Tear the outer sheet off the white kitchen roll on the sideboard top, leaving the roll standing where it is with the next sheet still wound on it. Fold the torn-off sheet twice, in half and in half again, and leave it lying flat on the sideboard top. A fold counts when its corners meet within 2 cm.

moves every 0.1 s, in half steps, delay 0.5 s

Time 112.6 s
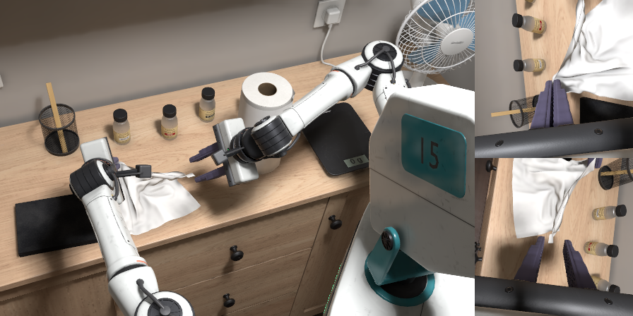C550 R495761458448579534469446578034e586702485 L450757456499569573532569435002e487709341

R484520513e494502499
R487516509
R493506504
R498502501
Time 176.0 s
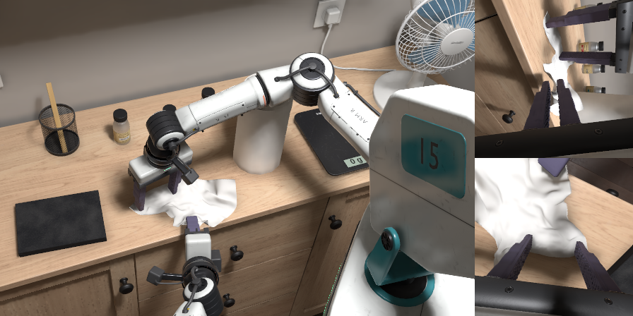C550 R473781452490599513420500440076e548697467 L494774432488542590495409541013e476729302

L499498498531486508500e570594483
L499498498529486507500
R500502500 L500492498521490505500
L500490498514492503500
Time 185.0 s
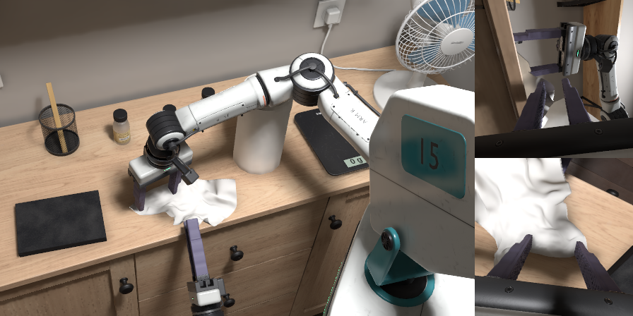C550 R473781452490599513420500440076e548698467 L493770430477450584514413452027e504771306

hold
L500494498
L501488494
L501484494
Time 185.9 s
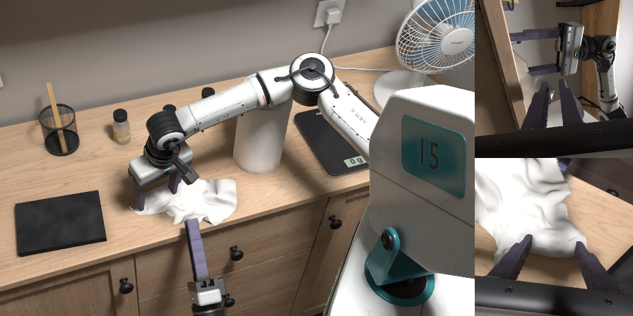C550 R473781452490599513420500440076e548698467 L493768429476450584514413452018e504771304

L501494496
hold
hold
hold
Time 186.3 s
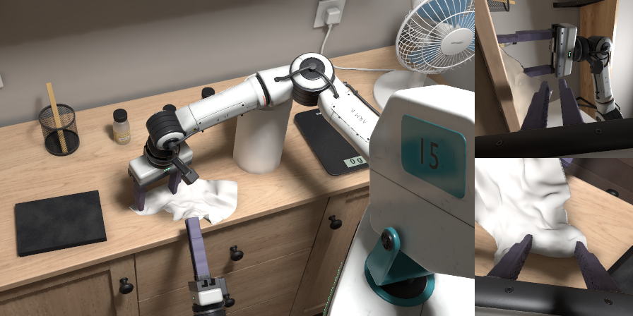C550 R473781452490599513420500440076e548698467 L494764428476450584514413452018e503770301

hold
L501502496493496496504
L503506488481492493508
L505508481474490489500
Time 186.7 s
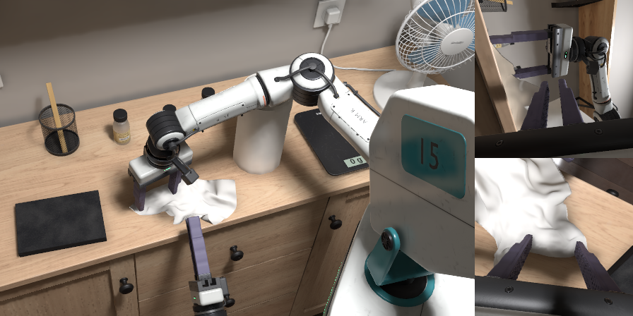C550 R473781452490599513420500440076e548698467 L494763427476450584514413452018e502770301

L506510477468490488511
L508510475466490487500
L508510477466490489504e525510459
L506510485468494490500e496492476
L502512492468500490503
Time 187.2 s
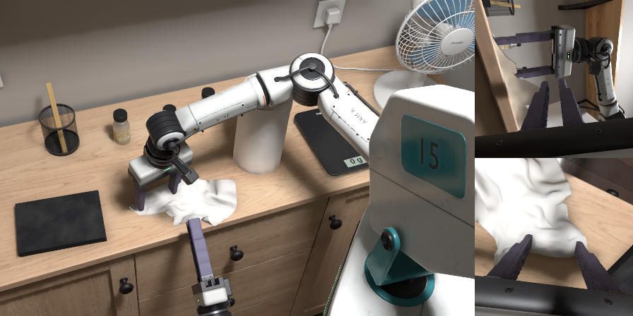C550 R473781452490599513420500440076e548698467 L495764425470462587511408464026e505772293

L499514504466508489500
L495514511466516489503
L494514515468518490500
L495514513468518490500
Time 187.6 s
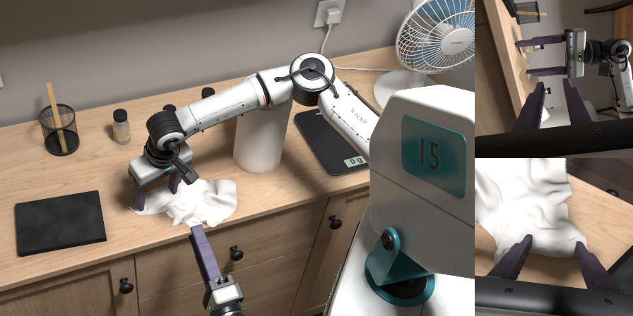C550 R473781452490599513420500440076e548698467 L496766420462488592504401489033e509773284

L495512511471516491500
L494510507477512492500
L497506503487506495500
hold
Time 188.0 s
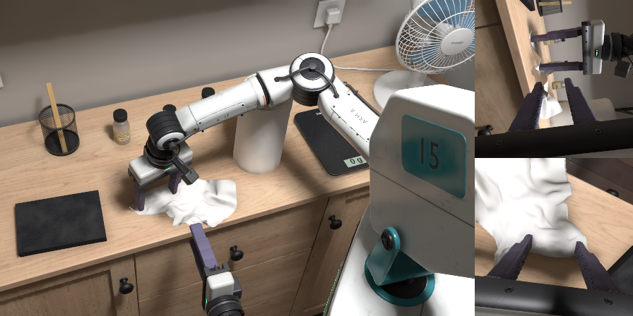C550 R473781452490599513420500440076e548697467 L496769422471514595497401513039e494760286

hold
hold
L499498504508500502500
L499500510517500504500
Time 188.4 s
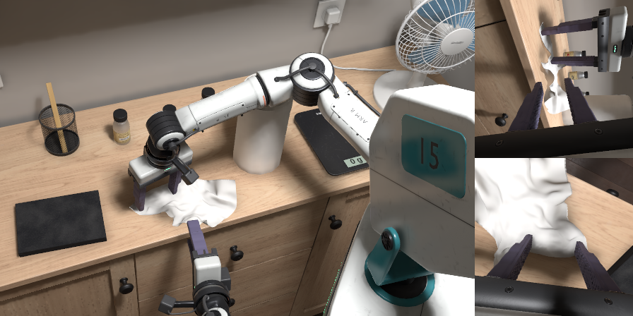C550 R473781452490599513420500440076e548697467 L495770423480529593494404529039e484748289

L498504516520500503500
L496504524516500502500
L494504533
L491506535
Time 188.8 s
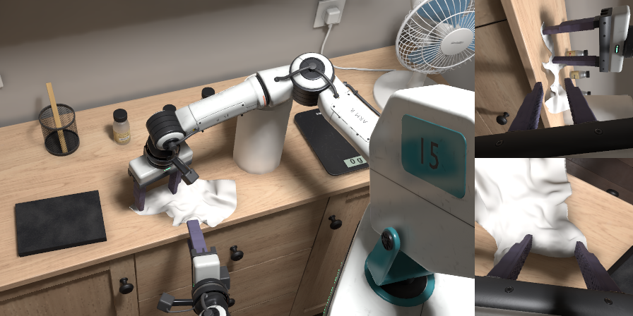C550 R473781452490599513420500440076e548697467 L495770424480528594494404528039e484748289

L492506531
L494506523500500500485
L497508514
L500510506500500500473
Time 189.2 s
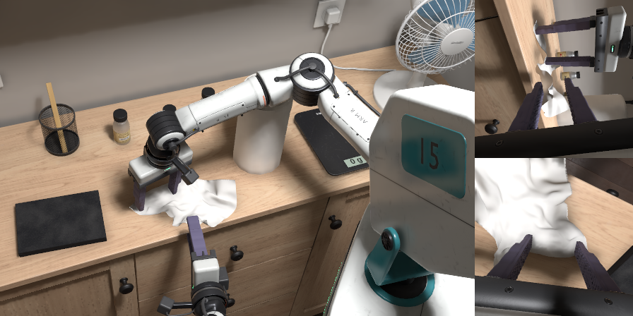C550 R473781452490599513420500440076e548697467 L494771428480518596496402517039e489756289

L500510500
L500508498
L498508500
L500506500
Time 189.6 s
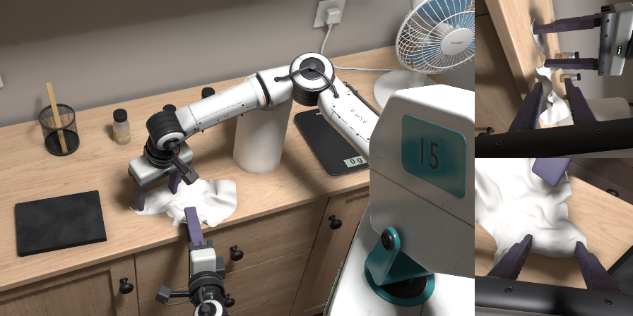C550 R473781452490599513420500440076e548697467 L493772434480517596496402517033e490758296

L500504500
hold
hold
L500500500500500500494
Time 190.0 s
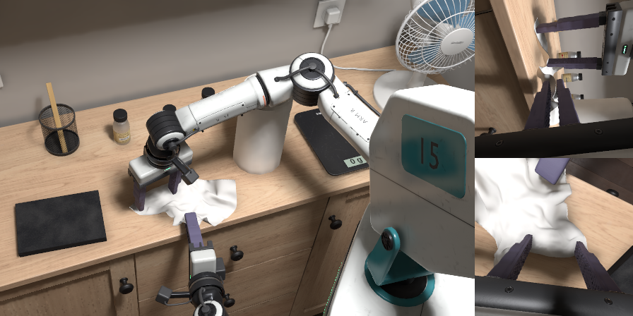C550 R473781452490599513420500440076e548697467 L493774434480517596496402517012e491759296

L500500500500500500494
L500500500500500500494
hold
hold
L500500500500500500495
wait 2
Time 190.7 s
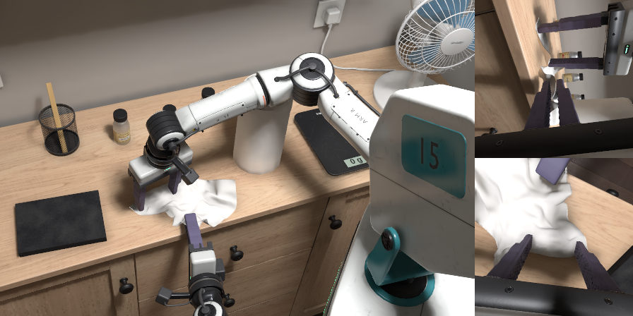C550 R473781452490599513420500440076e548697467 L493775434480517596496402517012e492759296

hold
hold
hold
L498502493
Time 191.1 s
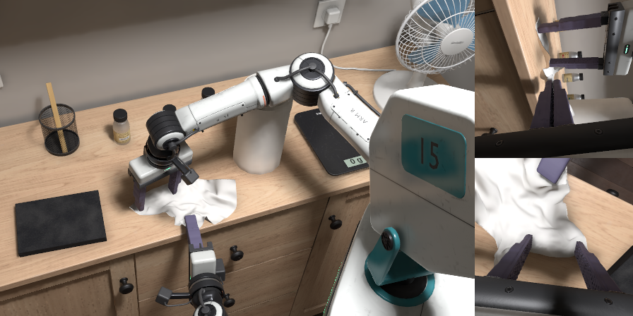C550 R473781452490599513420500440076e548697467 L493775434480517596496402517002e492759296

L496504484
L496504476498500500500
L495504472
L493506469498500500500
L495506470498500500500
L495506472496500499500
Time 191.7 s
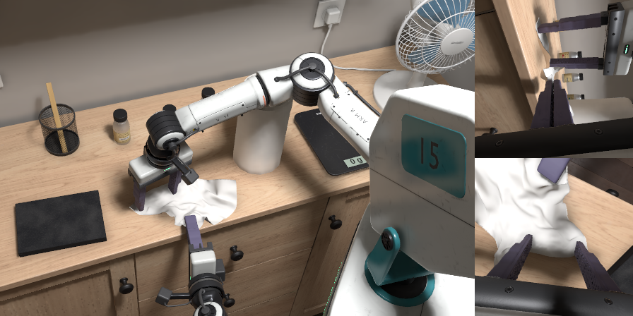C550 R473781452490599513420500440076e548697467 L493775433480518596496402517002e492759294

L495506472
L494506474
L496506476
L495506480
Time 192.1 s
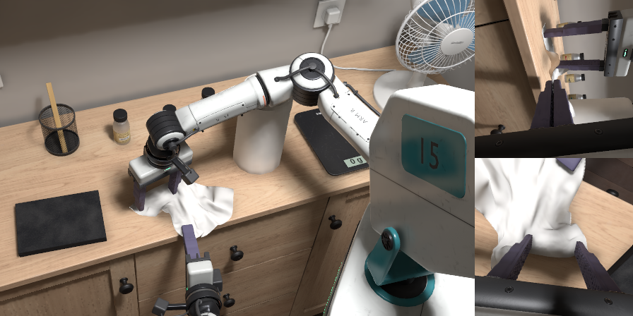C550 R473781452490599513420500440076e548697467 L491776427480519596496402518002e491758288

L496508484
L496508484
L494508482
L496506484
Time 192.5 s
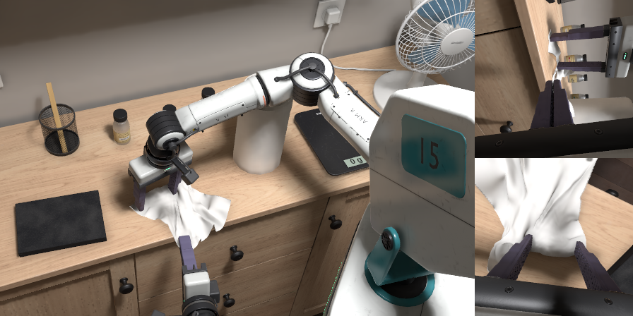C550 R473781452491599512420500440076e548697467 L490777422480520596496402520002e491757283

L499504489
L500502494
L499502496
hold
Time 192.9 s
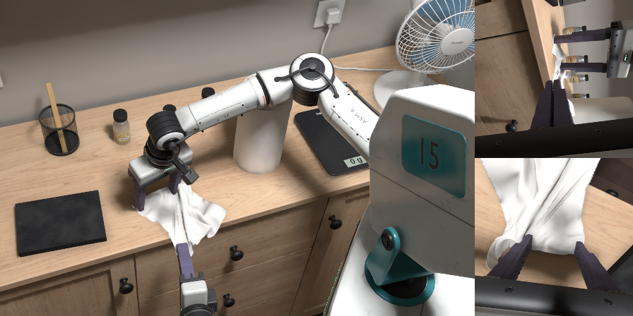C550 R473781452491599512420500440076e548697467 L489779418480520596496402520002e493757279

hold
hold
R500492502
R501480502500500500505
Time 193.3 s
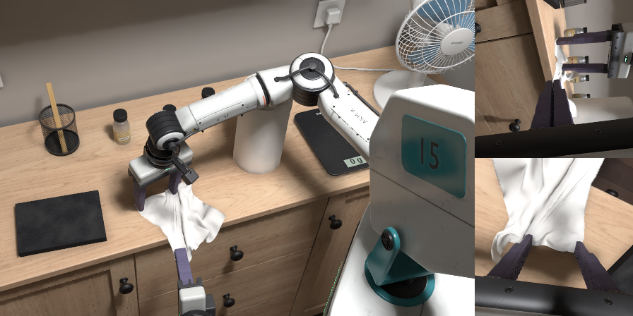C550 R473781452491599512420500440076e548698467 L489780416480520596496402520002e493757277

R504464499
R509454498500502500516
R519446497499510498500
R529440493495516497511
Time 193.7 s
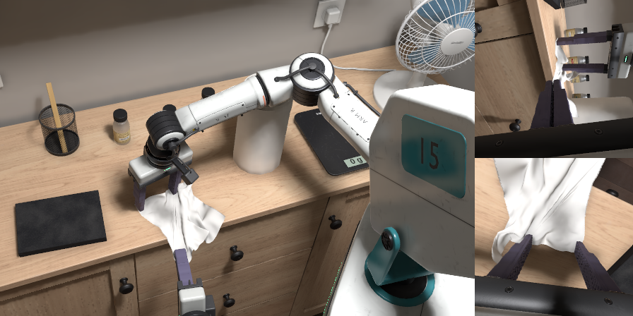C550 R473781452491599513420500440076e548697467 L489780416480520596496402520002e494757277

R537436493494520499500
R539436493495524497511
R541436492495524497500e526464504
R540434489493524496511
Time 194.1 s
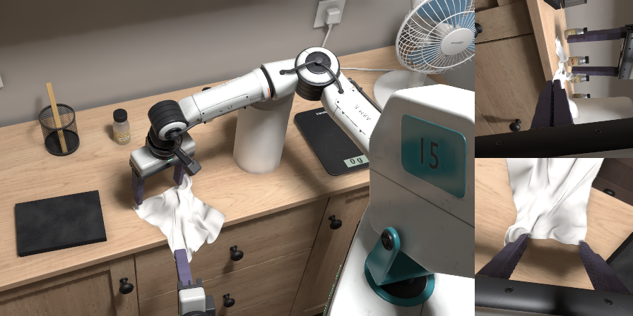C550 R475771452491599512418500443092e551693468 L489780416480520596496402520002e494757277

R541434492493524496500
R539436491495522495500
R531448493497518497500
R522464495497512497500
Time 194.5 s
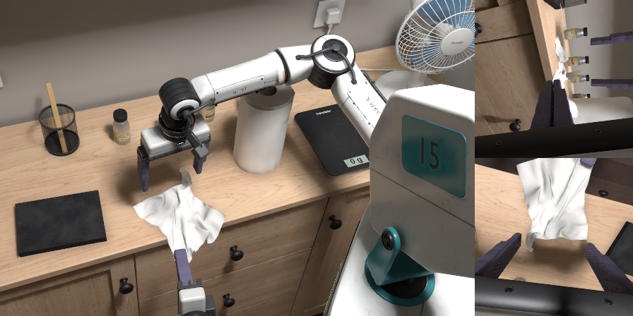C550 R483757450494599509410499457114e557686470 L489780416480520596496402520002e494757277

R513482497497506497500
hold
hold
hold
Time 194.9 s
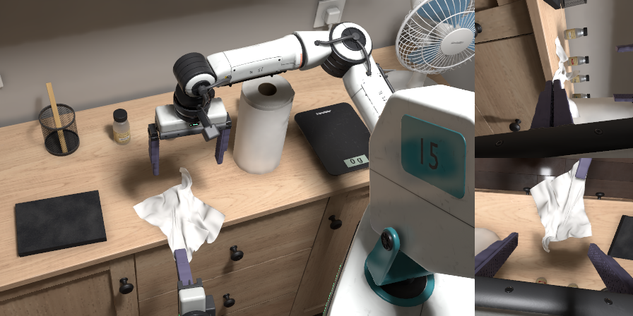C550 R492744448497600506404499473125e563680471 L489780416480520596496402520002e493757277

R501516502500518500486
R503534503500536500472
R504550501498548501500
R504558501496556501460e502512507
R506560501496562501466
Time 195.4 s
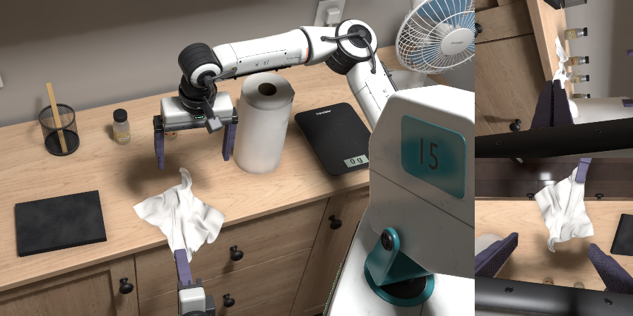C550 R493741448499600505403500476125e564680472 L489780416480520596496402520002e493757277

R504560501496562501475
R505560503496562501500
R505560503498560500500
R506556501498546500500
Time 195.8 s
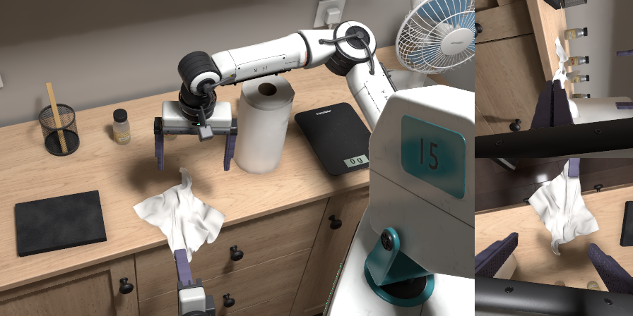C550 R494750448499600504400499504106e564682473 L489780416480520596496402520002e493757277

R506550501498528501500
R507542504500512502500
R507536504
R509532504500500500500e501504502 L500500500
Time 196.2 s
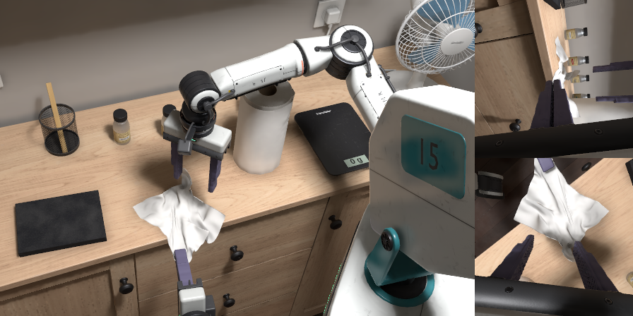C550 R495763449500600501413500549070e564687475 L489780416480520596496402520002e493757277

R509528504e503504503
R510522502
R510524502
R507520504
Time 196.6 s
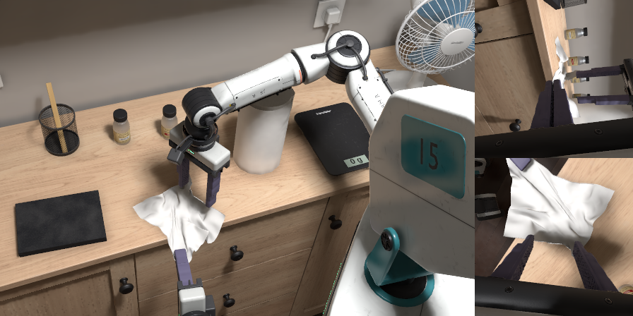C550 R496773449500600500423500564070e565690476 L489780416480520596496402520002e493757277

R505516503
R504508501
R502504500500500500497 L500500500500500500540
R500504500500500500509 L500500500498500500540
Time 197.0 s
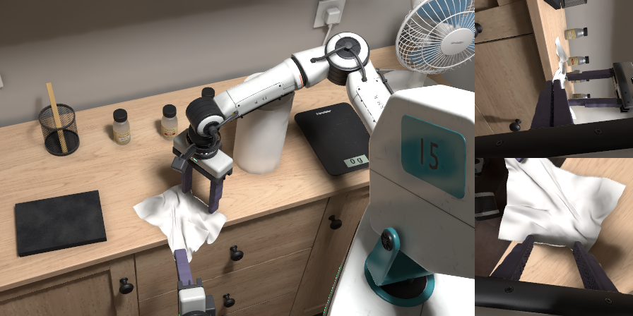C550 R498779450500600500424500564070e565691477 L489780416480520596496402520002e493757277

R502502500500500498490 L500500500498500500540
L500500500500500500540
L500502500500500500540
R500502500498500500506 L500502500500500500526
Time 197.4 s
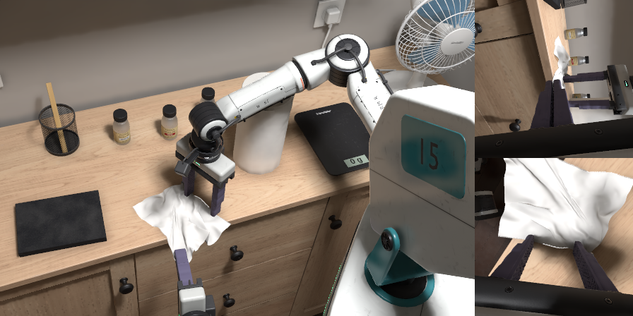C550 R499782451500600500423500564071e566693477 L489780416480520596496402520002e493757277

hold
hold
hold
L500498500504494501500
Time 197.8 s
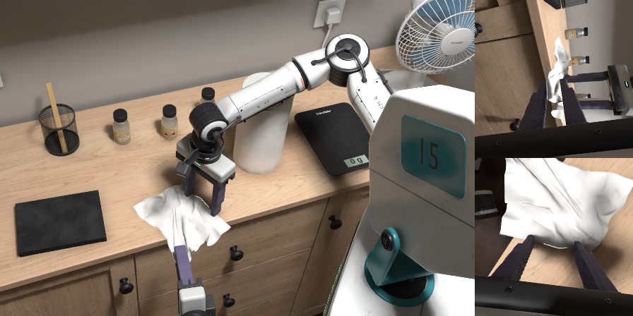C550 R499782451500600501423499564060e566693477 L489780416480521596495402520045e493757277

L498498500505486503500
L497498497507480504500
L495498495509476504500e550550506
L497496495511474505500
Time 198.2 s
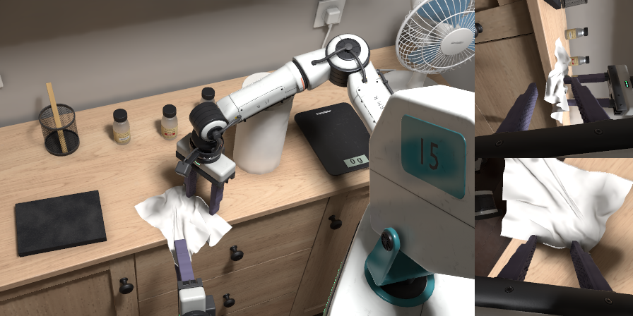C550 R499782451500600500423500564060e566693477 L489780416480521596495402520060e493757277

L497496495512474503500
L497498495510478502500
L497498495507482504500
hold
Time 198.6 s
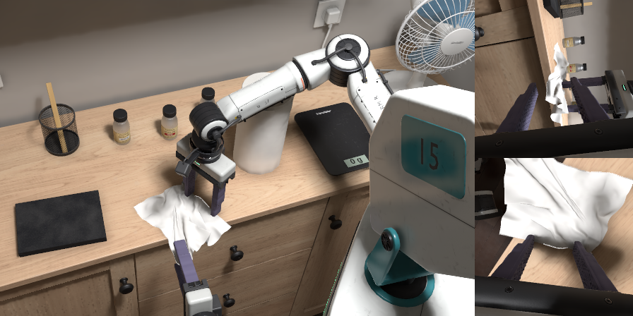C550 R499782451500600500423500564070e566693477 L488779415467515593496401515060e501766278

hold
L498500500
hold
hold
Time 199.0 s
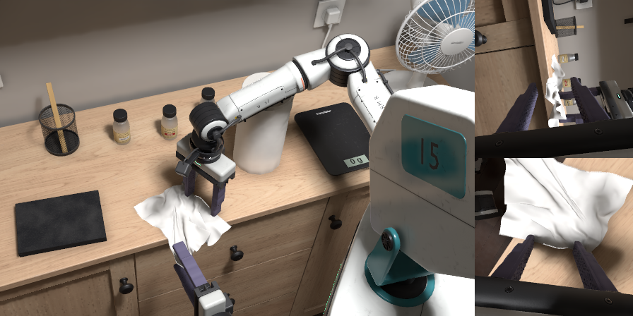C550 R499782451500600500423500564070e566693477 L488779414453508588496400507060e510773280

L499504512502498500500
L500508525
L498510532502498500500
L495510536502498500500
L492508533
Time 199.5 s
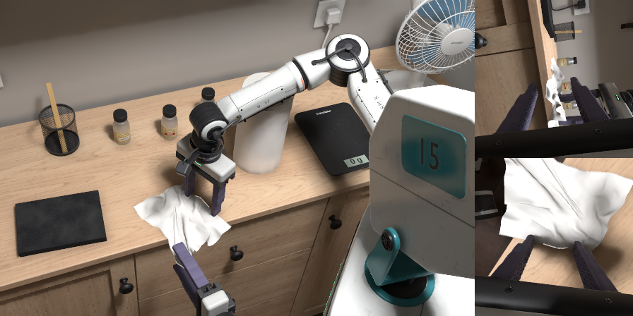C550 R499782451500600500423500564070e566693477 L488779414451507587497400506060e513775280

L487504528
L486504523
L489502518
L494500509
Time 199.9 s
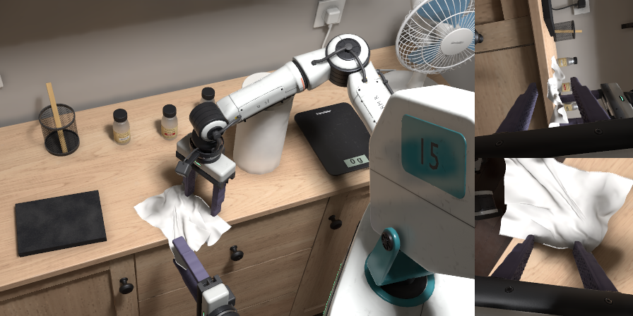C550 R499782451500600500423500564070e566693477 L487781420449505586497400505060e515778287

hold
hold
L500500500500500500460
L500500500500500500460
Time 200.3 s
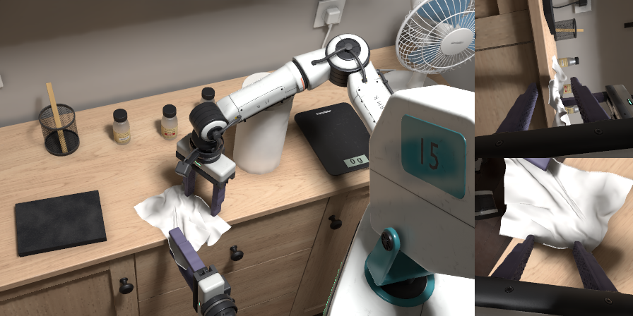C550 R499782451500600500423500564070e566693477 L484781425449505586497400504060e515778292

L500500502500500500460
hold
L500500500500500500460
L500502500500500500476
L500502500
hold
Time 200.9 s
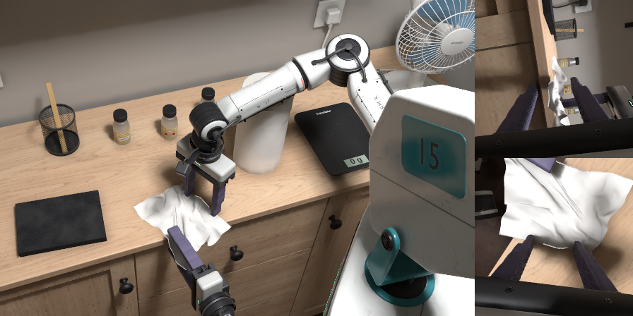C550 R499782451500600500423500564070e566693477 L484781426449505586497400505056e514778293

hold
hold
hold
R502502500500502500500 L498496500
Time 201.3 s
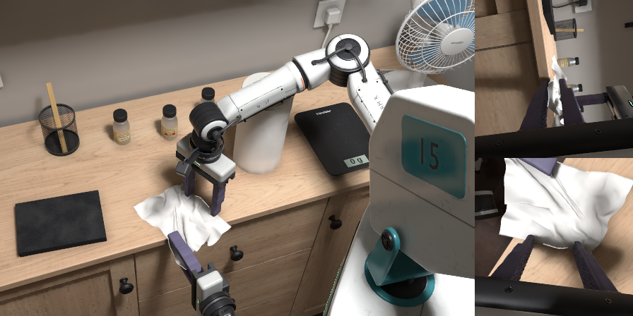C550 R499782451500600500423500564070e566693477 L484781426449505586497400505012e514778293

R504502501500506500500 L494494499
R505502503499508498500 L488490497500502500500e481488495
R507502504499510498500 L484486498
R507504504500512500500 L482488499500502500500
R509504504500514500500 L480492499500502500500
R511502505500514498500 L475496500500504500500
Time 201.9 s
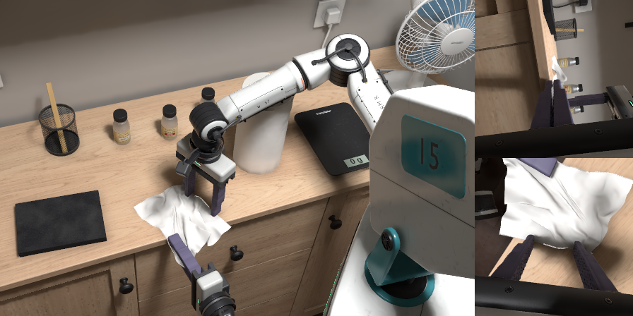C550 R500782451499600500424499565070e567693478 L484781426449505586497400505002e514778293

R513502505500516498500 L475500502
R513502505500516500500 L475500502500502500500
R511502505498516500500 L475500502500502500500
R509502504499516498500 L475502502500502500500
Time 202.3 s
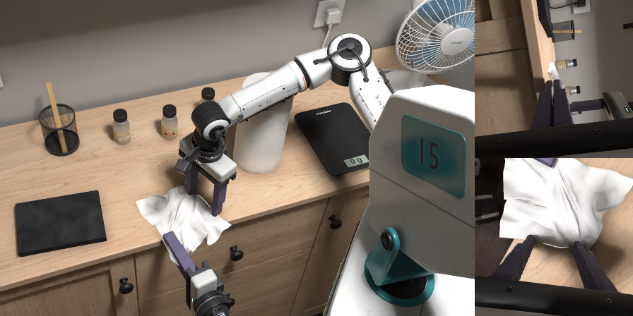C550 R501782451499600500429500570070e568693478 L481778425450505586497400504002e511776292

R511502505500516498500 L475500502500502500500
R513502505500516498500 L475500502500502500500
R511502505500514498500 L475500500
R507502504500512498500 L480500499500502500500
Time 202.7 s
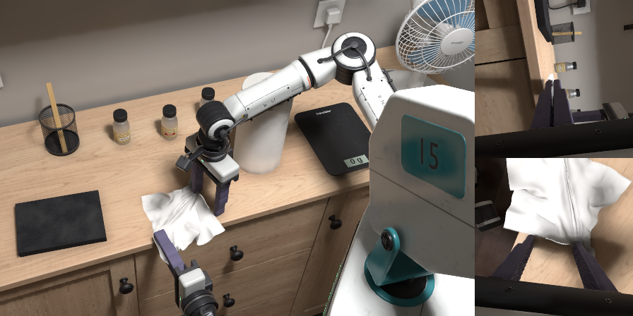C550 R503782452499600500438499578070e570693479 L475778426452505588497400504002e507773291

R506502501500508500500 L487500501
L494500500
hold
hold
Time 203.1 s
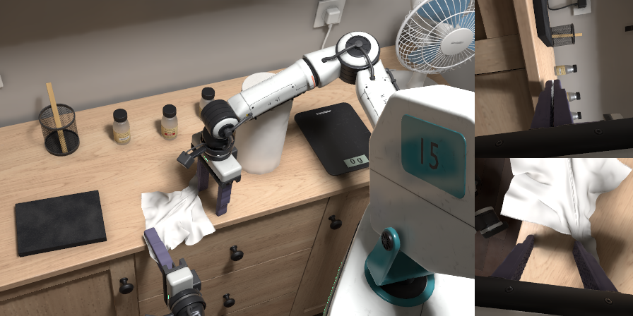C550 R505782453500600500447500585070e572693480 L470778427454505589497400504002e505772292

hold
hold
hold
L502502500
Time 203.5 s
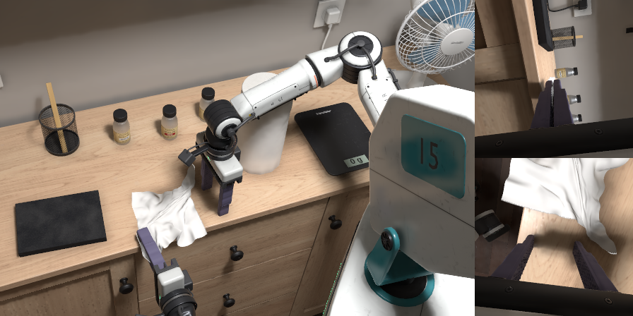C550 R506782453500600500451500587070e573693480 L468778427455505589497400504002e504771292

hold
hold
hold
hold
R500486500
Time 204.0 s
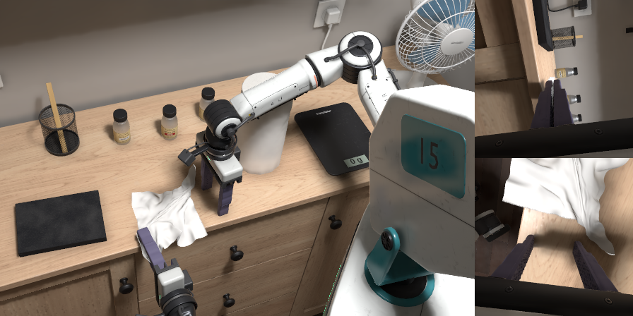C550 R506782453500600500451500587070e573693480 L468778427455505589497400504002e504771292

R498472500500500500511
R493454496497502503500
R485442494496502507522e515478500
R472438489492502515500e518480501
R459438483488502522526e524488504
R451440481485502527500
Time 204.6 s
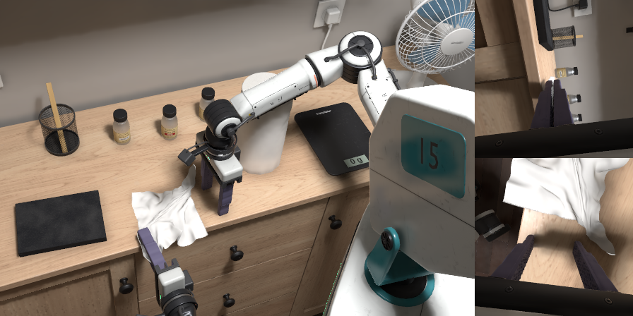C550 R506780453500600500451500587070e573692480 L468778427455505589497400504002e504771292

R449442481484502529506
R450444479484502529500
R452448479485502527500
R463460484489502520500
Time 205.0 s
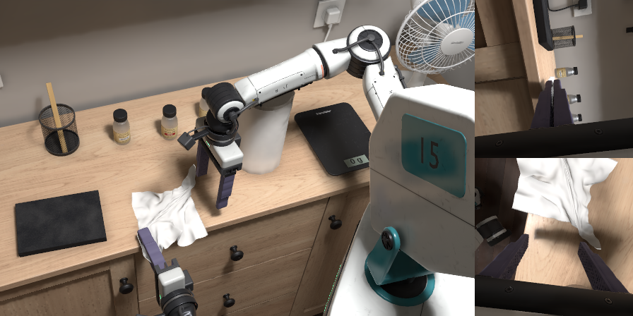C550 R502768451491600496453500588102e577688480 L468778427455505589497400504002e504771292

R477474492493502513500
R488488497496500507500
R496496499
hold
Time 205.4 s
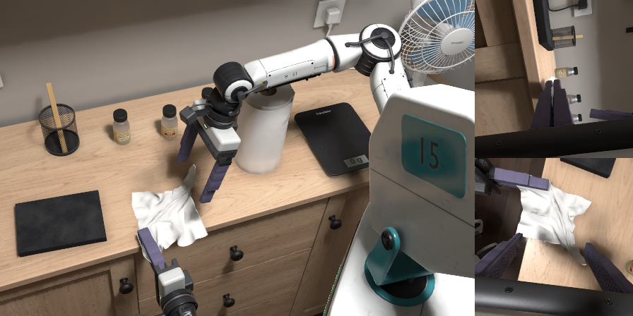C550 R491755447470594485454500589110e582689482 L468778427455505589497400504002e504771292

hold
R507520498504502491471
R516540494509504480460
R523562489516504471460e446482478 L500500500
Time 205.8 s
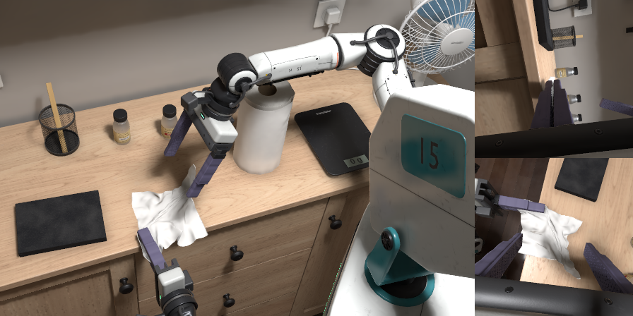C550 R486750445463591481455500589110e583689482 L468778427455505589497400504002e504771292

R530578487520504464460e429482470
R530580489518504461462
R527574490517504465500
R518560492512504478500
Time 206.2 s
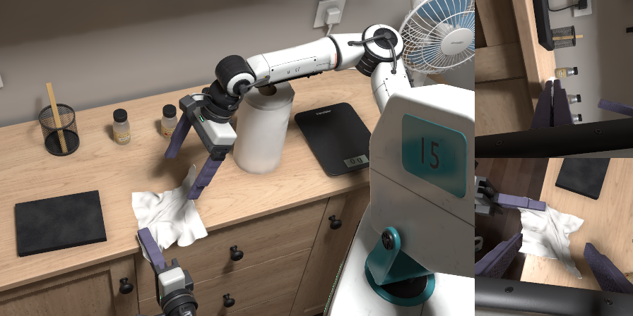C550 R487753445467593483455500589108e581689482 L468778427455505589497400504002e504771292

R509544496505502489500
R504538501
R500534500 L500500502
R500526500
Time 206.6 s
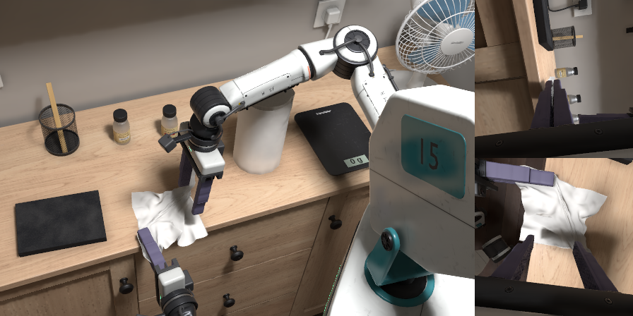C550 R493769442492600496458500591070e567686476 L468778427455505589497400504002e504771292

R500518500
R500510500
hold
R504504501 L498502500
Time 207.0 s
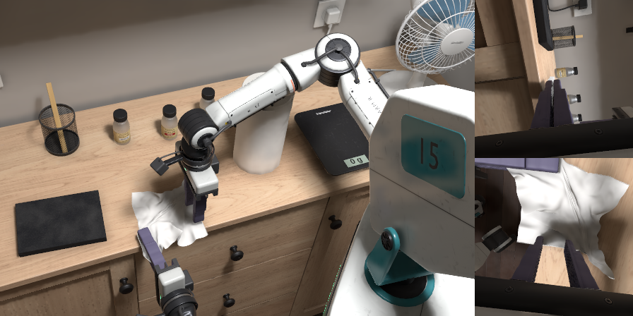C550 R495779442501600500460500591038e560689473 L468778427455505589497400504002e504771292

R508504502 L497502497
R514504503500498500500 L495500497
R519504505 L492500498
R521504507 L490500498
